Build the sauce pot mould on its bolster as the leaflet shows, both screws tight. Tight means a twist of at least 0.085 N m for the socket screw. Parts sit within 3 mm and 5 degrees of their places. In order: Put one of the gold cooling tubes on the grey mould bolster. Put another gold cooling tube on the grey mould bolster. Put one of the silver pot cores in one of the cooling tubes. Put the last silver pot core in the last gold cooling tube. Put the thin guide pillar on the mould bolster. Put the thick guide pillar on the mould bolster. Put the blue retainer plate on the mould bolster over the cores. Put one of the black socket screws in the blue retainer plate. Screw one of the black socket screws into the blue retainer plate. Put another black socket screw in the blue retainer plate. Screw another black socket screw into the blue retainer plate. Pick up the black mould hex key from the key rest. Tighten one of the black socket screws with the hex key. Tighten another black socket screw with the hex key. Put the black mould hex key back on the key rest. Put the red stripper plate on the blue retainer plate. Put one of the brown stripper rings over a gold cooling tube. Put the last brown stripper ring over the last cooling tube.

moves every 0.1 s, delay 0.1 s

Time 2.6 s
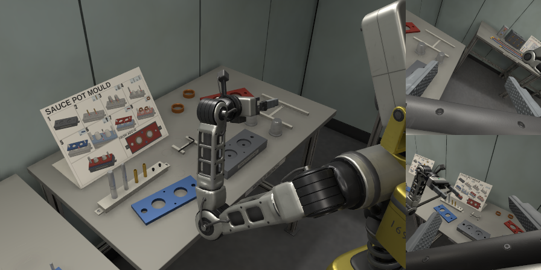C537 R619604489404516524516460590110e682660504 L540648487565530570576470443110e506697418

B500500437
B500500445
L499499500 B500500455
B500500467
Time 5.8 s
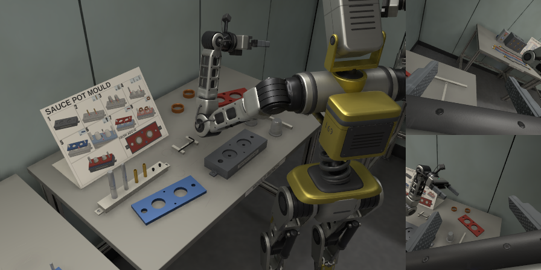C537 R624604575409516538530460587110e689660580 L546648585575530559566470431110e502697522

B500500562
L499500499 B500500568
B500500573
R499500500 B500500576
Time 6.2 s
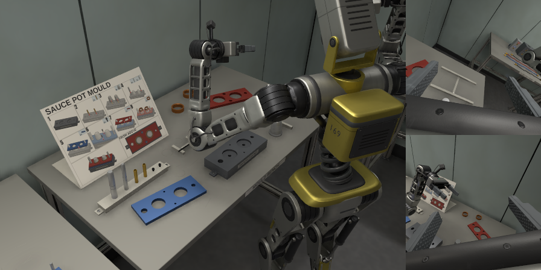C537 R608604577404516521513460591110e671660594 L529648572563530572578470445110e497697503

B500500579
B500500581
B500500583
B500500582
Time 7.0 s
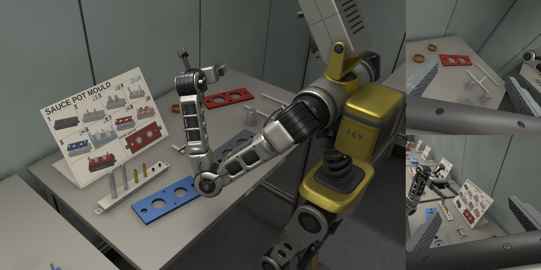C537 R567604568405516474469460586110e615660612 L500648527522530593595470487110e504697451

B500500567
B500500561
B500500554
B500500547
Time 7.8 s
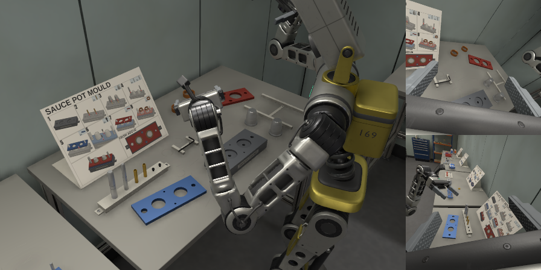C537 R544604551418516444443460572110e575660608 L493648490491530595594470519110e522697420

L500500501
hold
L500500501
hold
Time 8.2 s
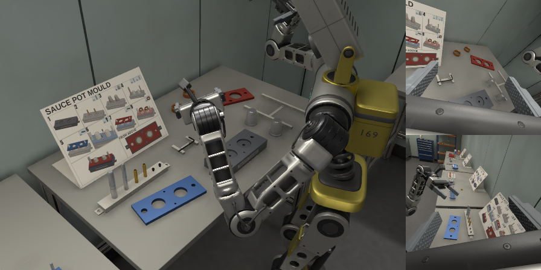C537 R543604550420516443442460571110e573660608 L493648488489530595593470521110e524697418

hold
L494510501498498499494
L487521503495496498482
L479533505491494497500
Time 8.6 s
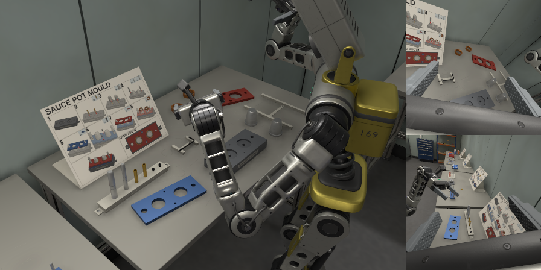C537 R543604550420516443442460571110e573660608 L492651489487532594592469523094e524697418

L474541506487491496490
L474544505486489496500e502501498
L475541504486489496490
L476539504486488496500
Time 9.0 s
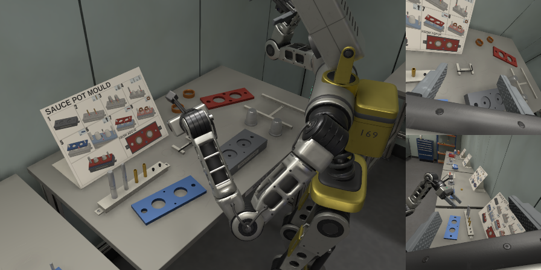C537 R543604550420516443442460571110e573660608 L481668491478550584586470540072e526698416

L476537503485488496491
L478536503486488496500
L478535503486487497490
L478536503486487497500e495500513
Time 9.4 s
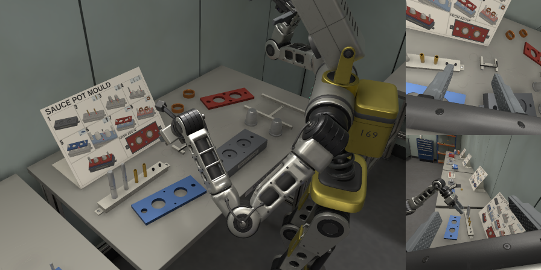C537 R543604550420516443442460571110e573660608 L471684493468568566576476561053e524697417

L478536502486487497489
L477537502487487498500
L476538503487487498489
L475540504488487498500
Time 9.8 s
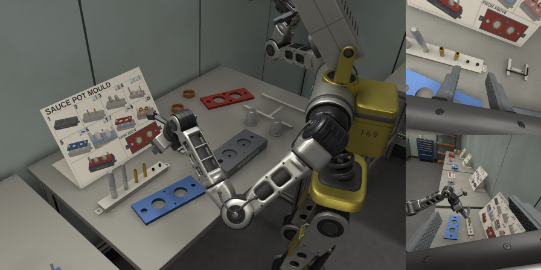C537 R543604550420516443442460571110e573660608 L461700494460580544561487578031e522696423

L475540504488488499495
L480532503491491500500
L487520502495495500500
L494510501498497500500
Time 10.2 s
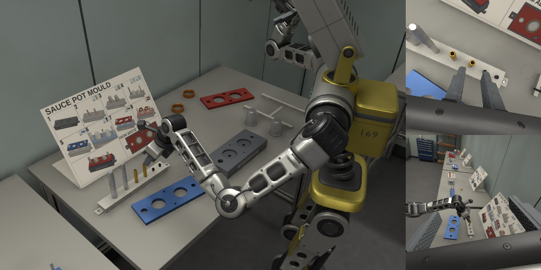C537 R543604550420516443442460571110e573660608 L451715495456587525548499588026e519696431

hold
hold
hold
L497505501
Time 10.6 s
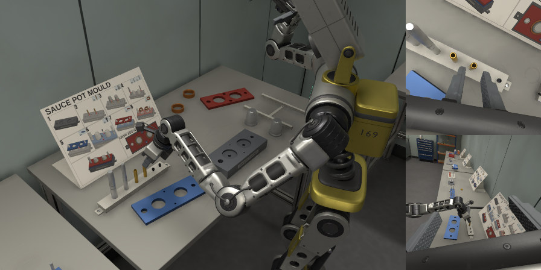C537 R543604550420516443442460571110e573660608 L451717495456587523547500588026e519696432

L493511503501501501500
L491516505
L491517505
L492515505e497498503
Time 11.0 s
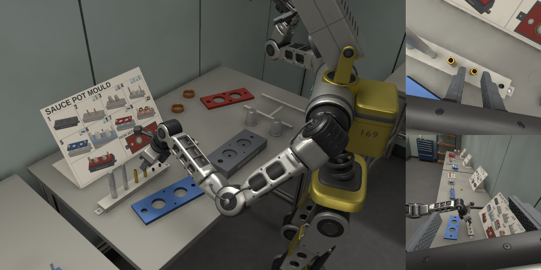C537 R543604550420516443442460571110e573660608 L448722497456586524548500588026e519696433

L494510504e496496500
L497505501500500500500
hold
hold
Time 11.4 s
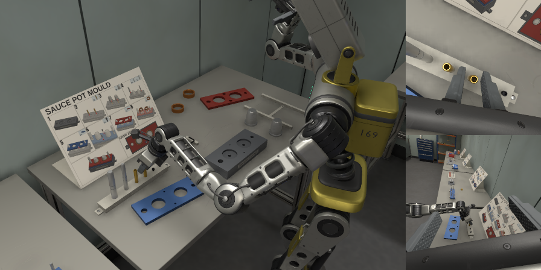C537 R543604550420516443442460571110e573660608 L446726498456586524548500588026e518696434

L500500500500500500474
hold
hold
hold
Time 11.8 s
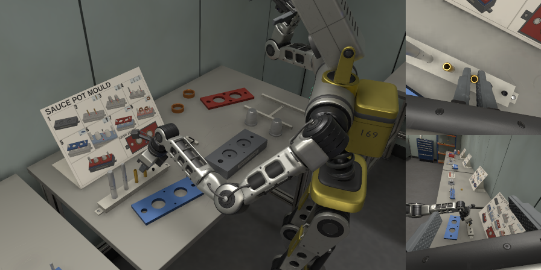C537 R543604550420516443442460571110e573660608 L446726498456586524548500588011e518696434

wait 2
L500489500
L503479501500502500500
L516473507500506500500
L531474514500509500500
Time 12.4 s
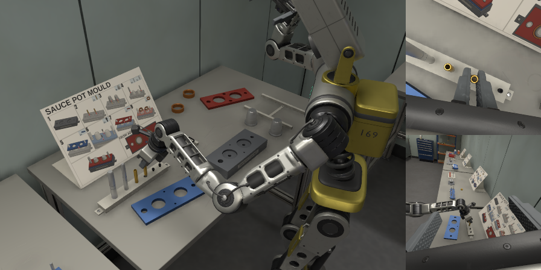C537 R543604550420516443442460571110e573660608 L447720498456586525550500587011e517694434

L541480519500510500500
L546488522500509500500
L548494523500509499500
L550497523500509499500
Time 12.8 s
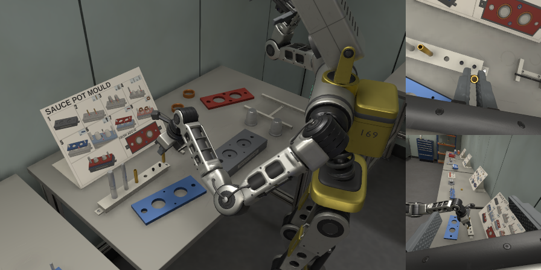C537 R543604550420516443442460570110e573660608 L465712507459586531561500579011e518695432

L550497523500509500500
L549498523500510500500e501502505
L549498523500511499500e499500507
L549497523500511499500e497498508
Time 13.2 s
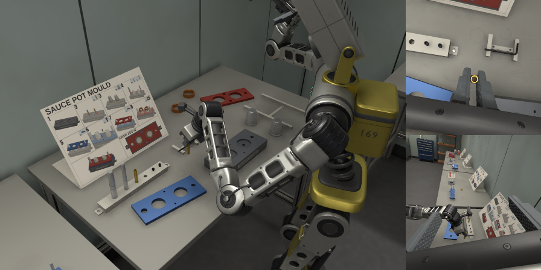C537 R543604550420516443442460570110e573660608 L486711517464586536572500570011e520698434

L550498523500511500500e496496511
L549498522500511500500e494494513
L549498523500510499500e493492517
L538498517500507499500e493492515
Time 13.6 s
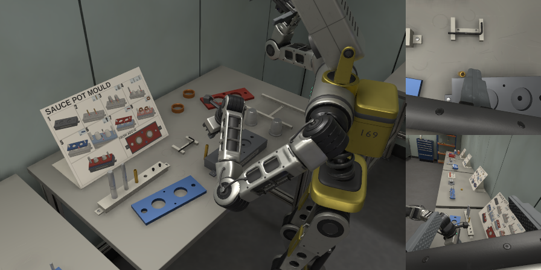C537 R543604550420516443442460570110e573660608 L507710526471586542582500557000e518697439

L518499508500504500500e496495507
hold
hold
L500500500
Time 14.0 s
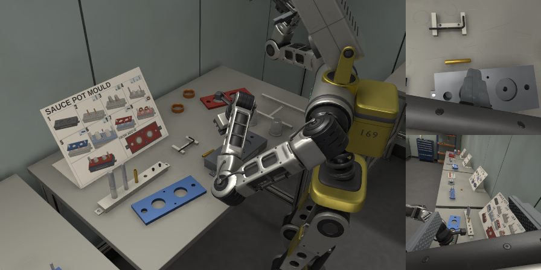C537 R543604550420516443442460571110e573660608 L515709530473586543585500553000e516694443

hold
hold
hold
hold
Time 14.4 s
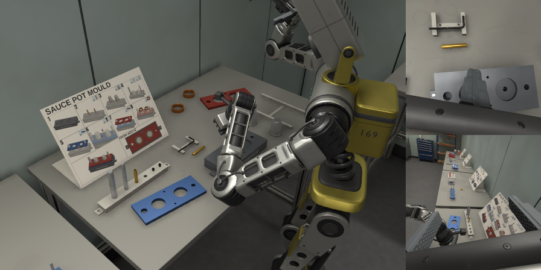C537 R543604550420516443442460571110e573660608 L515709530473586543585500553000e517694443

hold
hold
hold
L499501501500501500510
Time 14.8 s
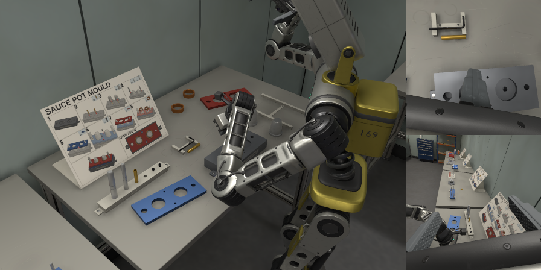C537 R543604550420516443442460571110e573660608 L515709530473586543585500553000e517694443

L492505503501507501506
L485510506503515502506
L479515508505525502500
L476517509507532501504
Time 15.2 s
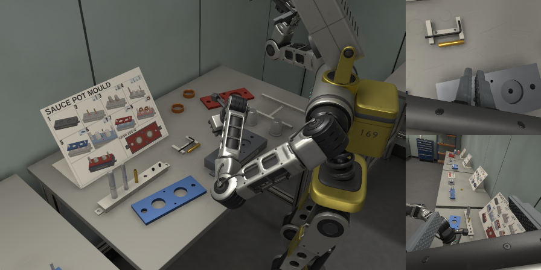C537 R543604550420516443442460571110e573660608 L510713532479584549592501539007e516694439

L476517509508535501500
L477515509509536501504
L478515508509536499500
L478515507508535498504
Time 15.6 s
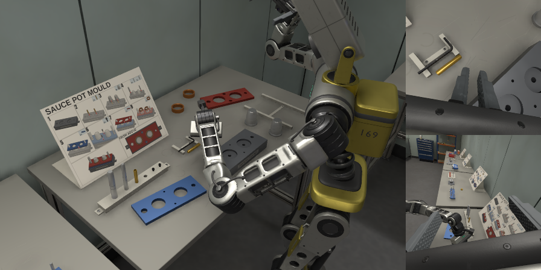C537 R543604550420516443442460571110e573660608 L500720535508578562599500488015e515691432

L479514507508532498500
L481513506507529498500
L483512504505524498503
L485511503504519498500
